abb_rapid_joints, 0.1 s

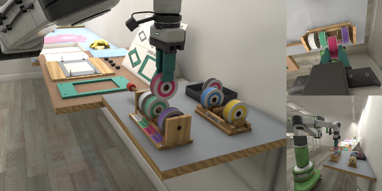R joints 79 106 -74 139 113 -88 59, 677 -98 167, 0 0 -100, 5 -100 0, 24. Torso joints 354. Camera 381 -721 383, 33 87 -37, 94 -35 1
MoveAbsJ [79.0,106.1,-73.9,138.6,112.7,-88.2,58.7], vmax, fine, tool0;
g_MoveTo 23.5;
Set_torso [354.1];

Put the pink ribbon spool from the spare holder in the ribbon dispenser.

MoveAbsJ [78.8,105.7,-74.7,138.8,111.9,-88.0,58.9], vmax, fine, tool0;
g_MoveTo 13.6;
